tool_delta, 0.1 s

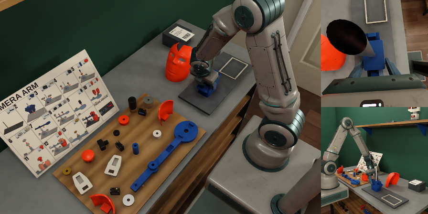R 202 862 826, 25 91 31, 77 0 -64, 63. Base. Camera 946, 0 78 63, 100 0 0

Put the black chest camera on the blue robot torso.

R501500489 B500500500
